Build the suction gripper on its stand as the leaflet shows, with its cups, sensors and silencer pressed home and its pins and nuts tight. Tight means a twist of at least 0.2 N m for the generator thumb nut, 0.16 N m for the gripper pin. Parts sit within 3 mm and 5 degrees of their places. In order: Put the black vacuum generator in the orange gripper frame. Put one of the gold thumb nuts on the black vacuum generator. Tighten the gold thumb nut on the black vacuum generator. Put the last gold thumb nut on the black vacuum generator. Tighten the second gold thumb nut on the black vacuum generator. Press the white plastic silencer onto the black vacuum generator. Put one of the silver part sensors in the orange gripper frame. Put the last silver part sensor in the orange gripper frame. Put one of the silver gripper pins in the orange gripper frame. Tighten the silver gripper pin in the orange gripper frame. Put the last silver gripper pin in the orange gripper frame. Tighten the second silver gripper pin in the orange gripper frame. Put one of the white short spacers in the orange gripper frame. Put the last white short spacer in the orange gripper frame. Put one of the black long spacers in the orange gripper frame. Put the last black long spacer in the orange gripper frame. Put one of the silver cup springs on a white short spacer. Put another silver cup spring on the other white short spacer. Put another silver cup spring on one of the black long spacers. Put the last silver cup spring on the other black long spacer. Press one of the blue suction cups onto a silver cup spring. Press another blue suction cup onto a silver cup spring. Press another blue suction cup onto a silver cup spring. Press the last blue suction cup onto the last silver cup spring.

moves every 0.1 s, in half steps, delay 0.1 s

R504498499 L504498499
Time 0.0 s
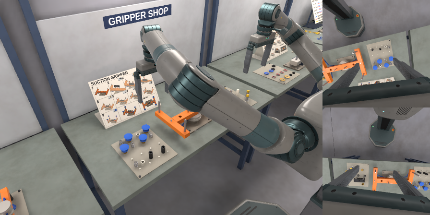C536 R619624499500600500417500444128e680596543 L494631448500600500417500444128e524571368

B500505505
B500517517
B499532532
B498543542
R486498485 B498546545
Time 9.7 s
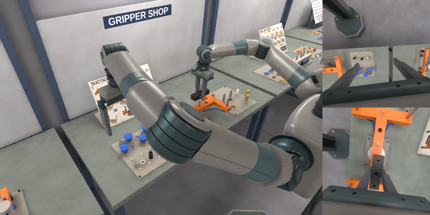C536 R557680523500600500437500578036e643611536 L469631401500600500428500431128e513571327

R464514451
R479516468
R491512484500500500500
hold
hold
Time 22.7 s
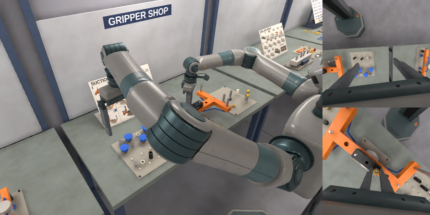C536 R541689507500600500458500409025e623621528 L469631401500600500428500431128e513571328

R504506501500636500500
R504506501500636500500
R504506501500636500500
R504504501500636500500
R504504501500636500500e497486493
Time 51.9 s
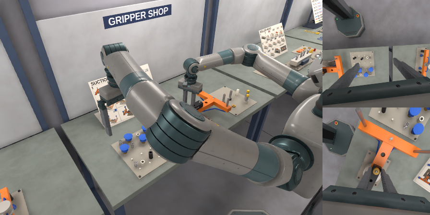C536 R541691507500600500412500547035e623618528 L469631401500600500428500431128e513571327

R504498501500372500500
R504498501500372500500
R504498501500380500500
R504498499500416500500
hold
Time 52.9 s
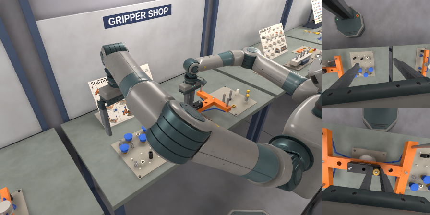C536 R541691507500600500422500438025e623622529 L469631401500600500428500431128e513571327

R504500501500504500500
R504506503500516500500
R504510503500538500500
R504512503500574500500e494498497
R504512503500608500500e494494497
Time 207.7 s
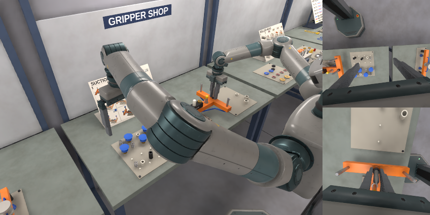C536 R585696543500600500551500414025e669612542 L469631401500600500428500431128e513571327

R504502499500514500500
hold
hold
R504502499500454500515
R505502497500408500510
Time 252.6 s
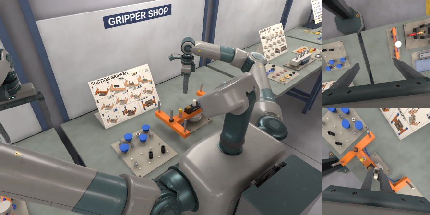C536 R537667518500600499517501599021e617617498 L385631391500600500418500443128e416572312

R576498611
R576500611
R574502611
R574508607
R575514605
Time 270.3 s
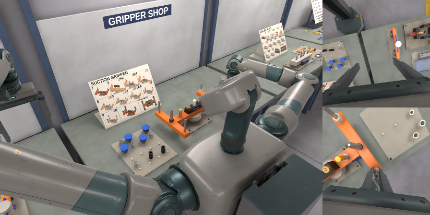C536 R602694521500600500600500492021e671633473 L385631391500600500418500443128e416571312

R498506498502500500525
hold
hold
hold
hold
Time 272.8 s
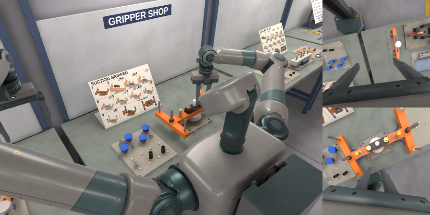C536 R551667484500600501599500512039e631614494 L385631391500600500418500443128e416571312

R399504417500492500500
R399506419500492502497
R399514419500490502500
R402524422498490502500
R405540428498490502500
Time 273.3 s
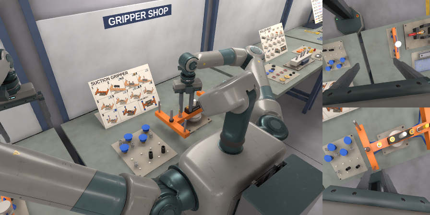C536 R530668468500600501598500518036e609609498 L385631391500600500418500443128e416571312

R408556437500492502500e380516499
R417574442500492502500e389528496
R430588449500490502500
R447602458500490502500
R461610469500490502500
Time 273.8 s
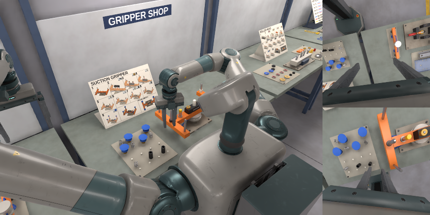C536 R508684453501600500597499526036e578615498 L385631391500600500418500443128e416571312

R475610479500490502500
R486600487500490502500
R493576495500492502500
R498550498500492502500
R500524500
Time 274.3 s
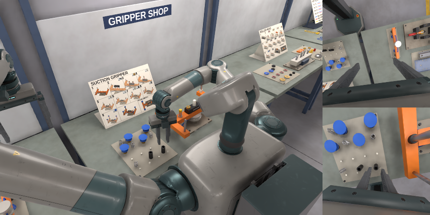C536 R503705450501600500595499532036e572627498 L385631391500600500418500443128e416571312

hold
hold
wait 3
R504500501
R506500501
hold
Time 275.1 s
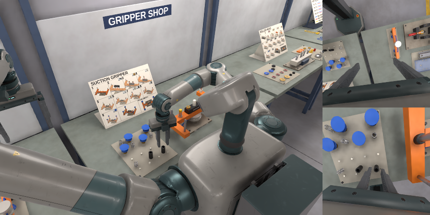C536 R503708450500600500594500534036e572630498 L385631391500600500418500443128e416571312

hold
hold
R502510500
R502524500e496510499
R502538498
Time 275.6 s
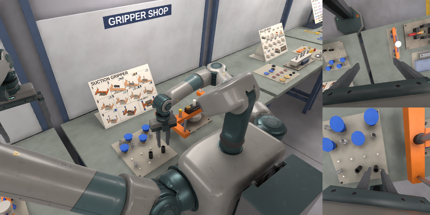C536 R503709450500600500594500534036e572630498 L385631391500600500418500443128e416571312

R503542496
R503536496
R502526498
R502514498
hold
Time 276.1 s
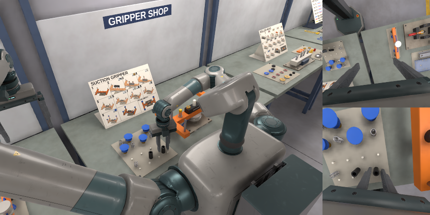C536 R503717450500600500594500534036e571634498 L385631391500600500418500443128e416571312

hold
hold
R502498500500500500464
hold
hold
hold
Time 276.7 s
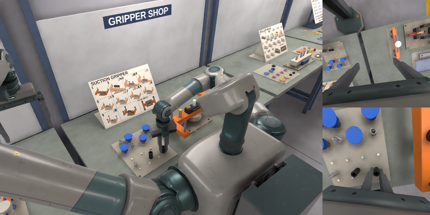C536 R503718450500600500594500534021e571635498 L385631391500600500418500443128e416571312

R502492498
R504480499
R502460500
R499440504
R497420516
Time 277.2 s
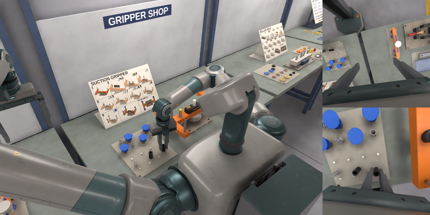C536 R503713450500600500594500534021e572633498 L385631391500600500418500443128e416571312

R498404532
R499398551
R498400567e535442500
R496408579
R490416588
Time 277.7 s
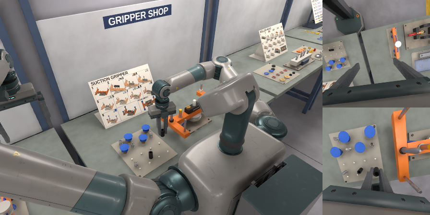C536 R502691462500600499594500534021e579619498 L385631391500600500418500443128e416571312

R489424594
R489432598
R490436600
R494442601
R497446605
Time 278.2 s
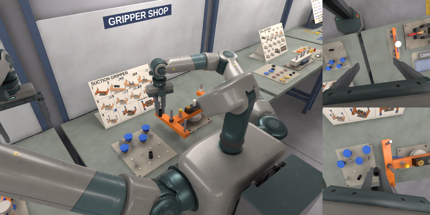C536 R499676483500600499594500534021e583614498 L385631391500600500418500443128e416571312

R499452608
R500464604
R500482591
R498500571
R498514544
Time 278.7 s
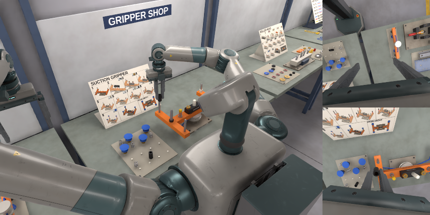C536 R498669503500600499594500534021e583612498 L385631391500600500418500443128e416571312

R498516522
R501510508
hold
hold
hold
R502502498
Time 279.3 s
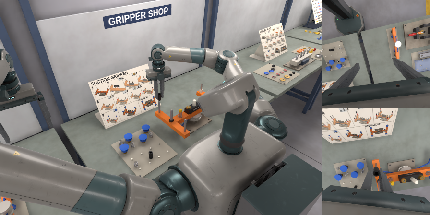C536 R498671508500600500594500534021e582614498 L385631391500600500418500443128e416571312

R502506498
R502510498
R502512498
R502516498
R503518496
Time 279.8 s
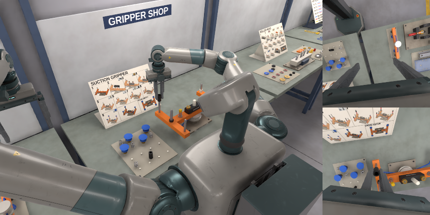C536 R498674508500600500594500534021e582615498 L385631391500600500418500443128e416571312

hold
hold
hold
hold
R502516498e498504502
R502534498
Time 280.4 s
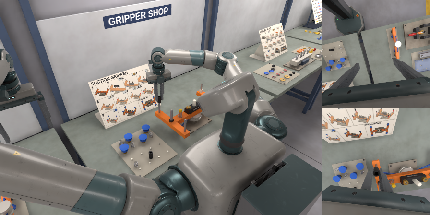C536 R497676507500600500594500534021e582616498 L385631391500600500418500443128e416571312

R502556498
R502568498
R502570498
R504564499
R504548499
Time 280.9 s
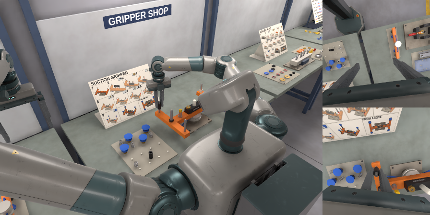C536 R497690508500600500594500534021e582623500 L385631391500600500418500443128e416571311

R504532499
R504518499
R504508499500500500525
hold
hold
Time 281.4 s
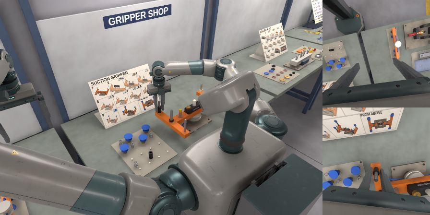C536 R498695507500600500594500534043e583625500 L385631391500600500418500443128e416570311

hold
R502492500
R502474498
R504450499
R504420499
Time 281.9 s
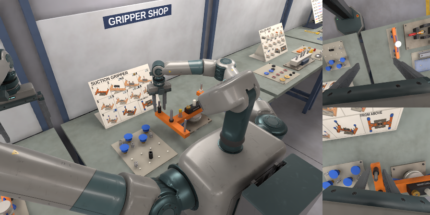C536 R498693508500600500594500534046e583625500 L385631391500600500418500443128e416570311

R504398499500500500503
R500382488500498500500
R497386473500496500493
R491432439
R486490410
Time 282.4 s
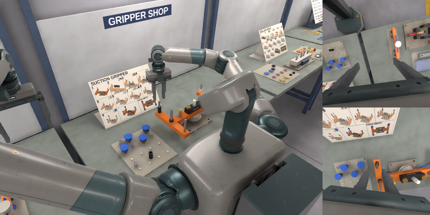C536 R497669503500600500593500536042e582612498 L385631391500600500418500443128e416570311

R481534391500498500500e474504495
R480550385500496500497
R484552383500496500507
R486552384498496500500
R487554382
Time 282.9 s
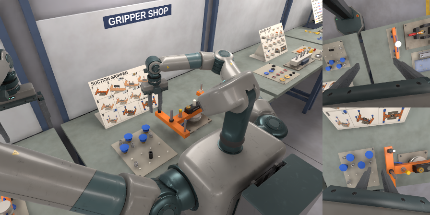C536 R492678481500600501593500538039e577613497 L385631391500600500418500443128e416571312

R487558380498498500497
R485558381498496502507
R482558385
R481560389498496500500
R482564395
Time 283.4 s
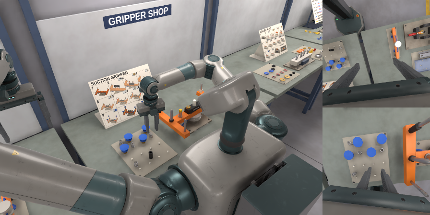C536 R488691455500600500592500540036e565618495 L385631391500600500418500443128e416571312

R490568417500496500500
R498570443
R501562470500496502500e479536494
R502548486
R501528496
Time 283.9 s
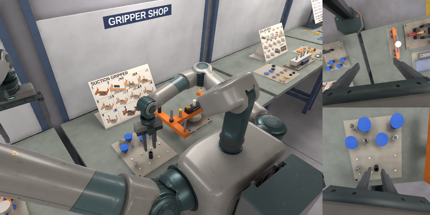C536 R486706440500600501591500542036e553627491 L385631391500600500418500443128e416571312

hold
L502498498
hold
hold
R504510499
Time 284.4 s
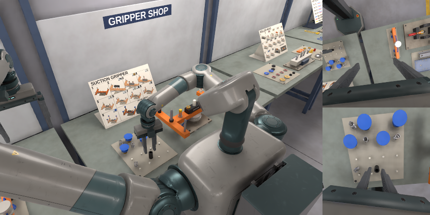C536 R486709440500600500591500542036e553629491 L385631391500600500418500443128e416571312

R507522497
R507536497
R505540497
R505536497
R504526499
